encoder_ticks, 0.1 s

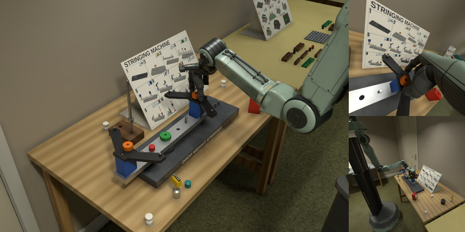R joints -22 7 97 -20 -72 34, 599 155 187, 0 0 -100, 98 -19 0, 17, tips 10 30 149, 30 80 150, 8 54 83, -13 51 74. Torso joints 819. Base. Camera -418 601 895, 76 -27 -59, -33 -94 1
1797,2124,3150,1817,1226,2430,17,10,30,149,30,80,150,8,54,83,-13,51,74,819,0,0,2048

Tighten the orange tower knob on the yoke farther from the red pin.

1798,2124,3150,1818,1226,2430,4,-1,40,149,40,71,150,8,54,83,-13,51,73,819,0,0,2048
